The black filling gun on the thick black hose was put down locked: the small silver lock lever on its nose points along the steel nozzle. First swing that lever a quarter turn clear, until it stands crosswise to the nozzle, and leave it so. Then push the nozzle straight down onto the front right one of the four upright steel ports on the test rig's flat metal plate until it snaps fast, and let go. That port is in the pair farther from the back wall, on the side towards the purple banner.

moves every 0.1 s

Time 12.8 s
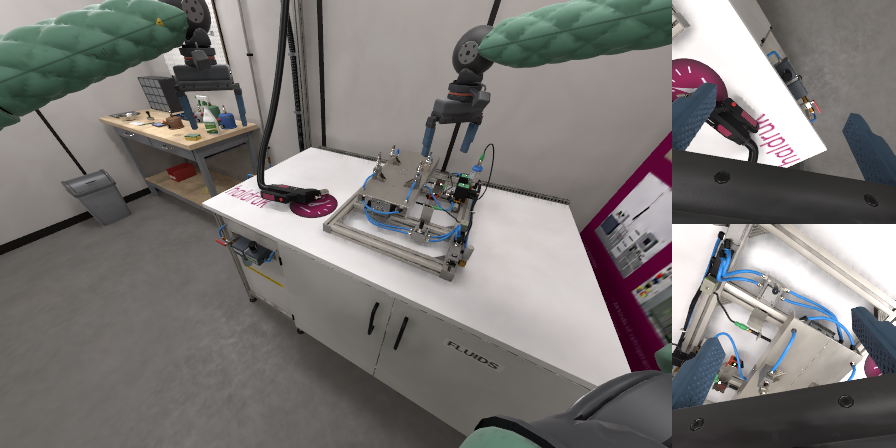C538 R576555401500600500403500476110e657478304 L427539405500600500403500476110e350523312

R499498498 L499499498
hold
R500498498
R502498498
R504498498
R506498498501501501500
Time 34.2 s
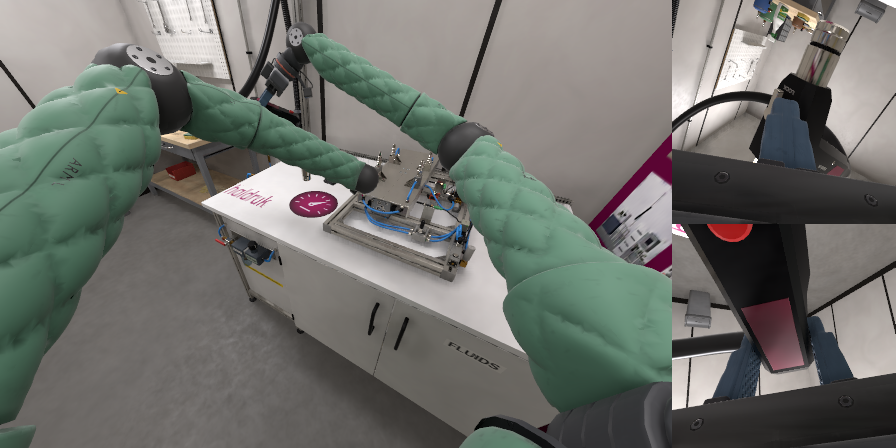C539 R442537441430571498513509401040e579544378 L487582444434510574428520434000e431510344

L492500511
L497497510501500501500
R501494497 L498498510503499502500
L497499510505498504500
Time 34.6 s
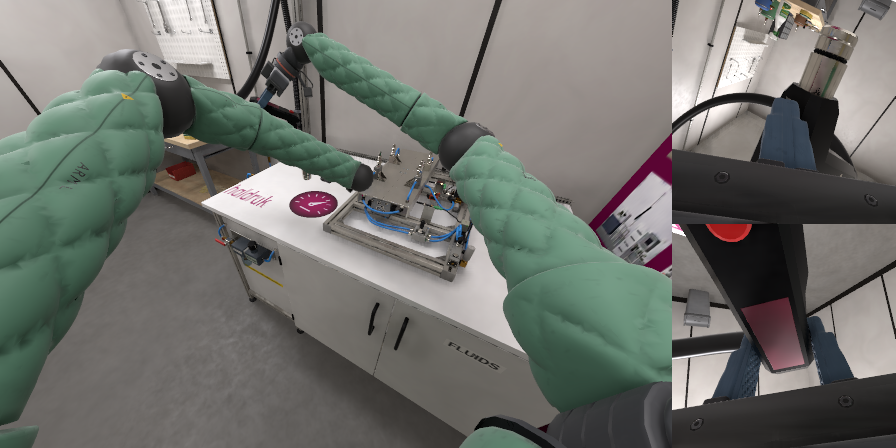C539 R442536441430571497514510401040e579544378 L484582450434508575428520434000e432512344

L497499509506497505500
L497496509506497505500
L497493508506497505500
L497490507506497506500
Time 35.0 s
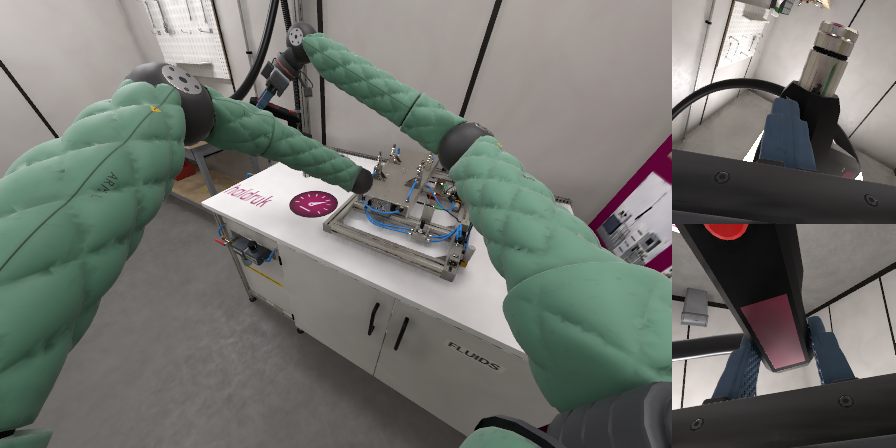C539 R442536441430571497515511402041e579544378 L483582455430496571429520432000e438516345

L497487507507496506500
L497486506507497506500
R501497498 L496485504505498504500
L495486502503498503500
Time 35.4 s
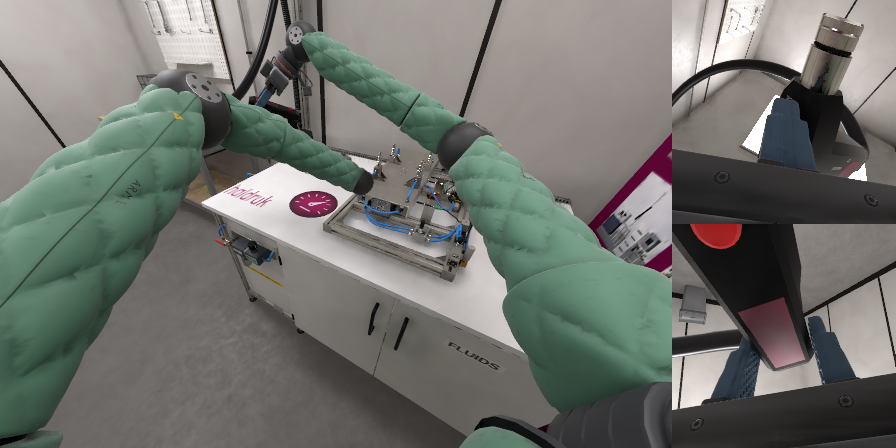C539 R441536441429571497516512402042e578544378 L484579457428484568430520431000e444517346

L494489501
L493493500
L494499497
L496504493
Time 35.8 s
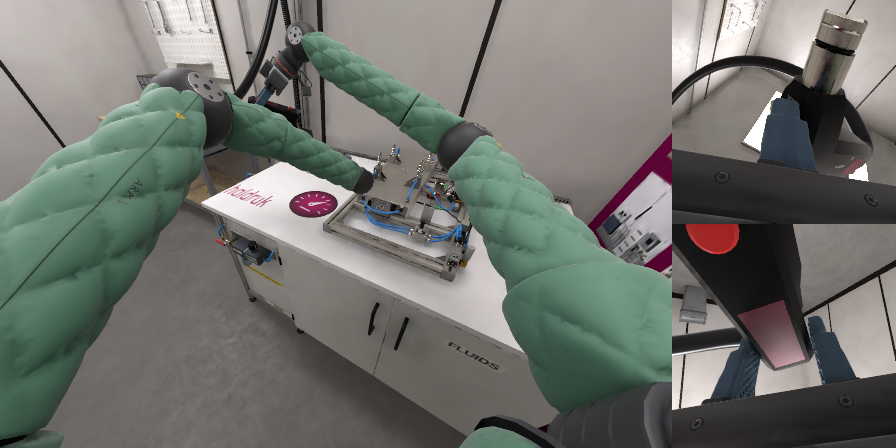C539 R441536441429571497516511402042e578544378 L483578458428483568430520431000e444517346

L504505489
L512502483500500498500
L520497474495502495500
L524493467491504492500e491495499
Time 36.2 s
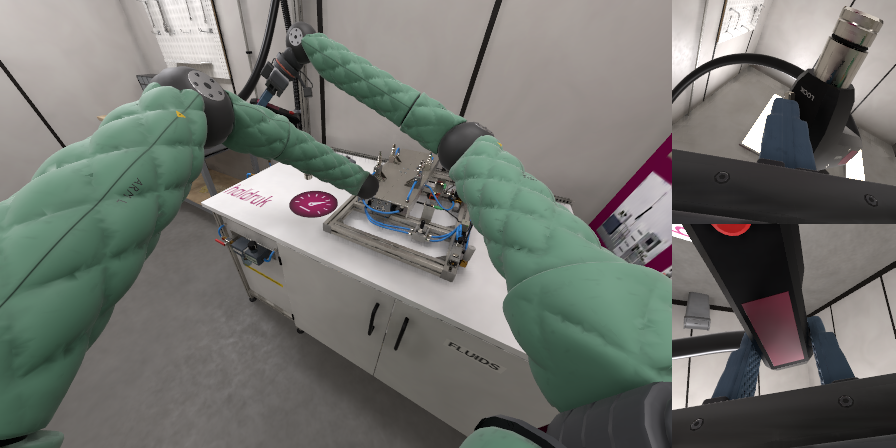C539 R442537441430572497513508401041e579544378 L488580450429487569430520431000e444515345

L523490465490505490500
L521491468490505490500
L516493475492504492500
R500494499500498501500 L511496483494503494500
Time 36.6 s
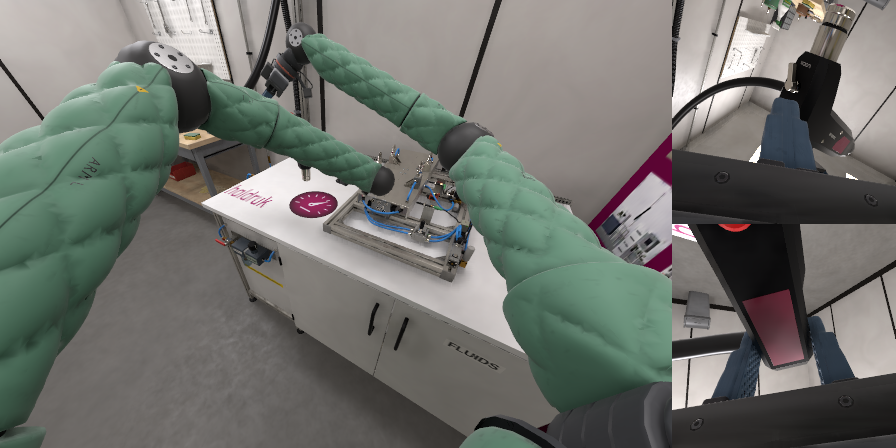C539 R442537441430571497513509401041e579544379 L498577438433506574428520434000e438509344

L505497491
hold
R500494497500499501500 L500498498
hold
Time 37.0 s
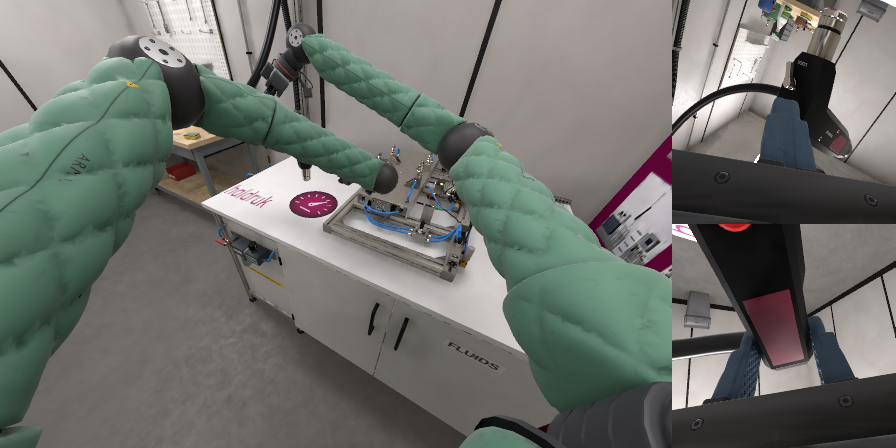C539 R442537441430571497513509401041e579544378 L499577436434510575428520434000e437508343

hold
hold
hold
R500494498500498501500
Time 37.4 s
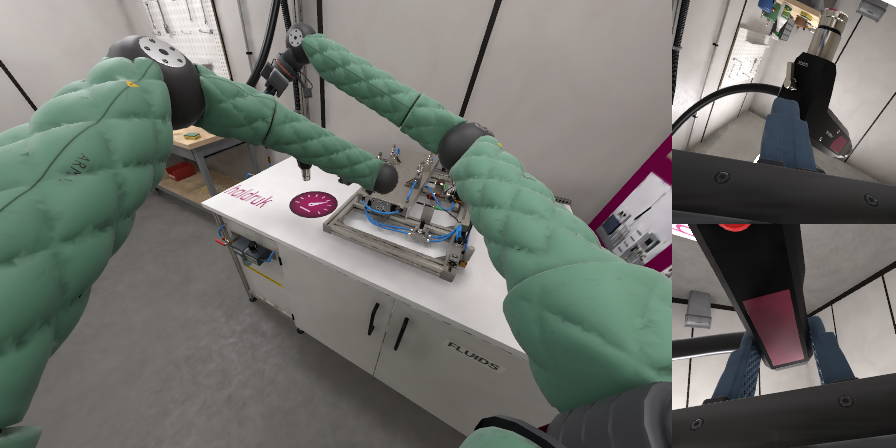C539 R442537441430571498513509401041e579544378 L499577436434509575428520434000e437508343

hold
L500497498
hold
L499497498
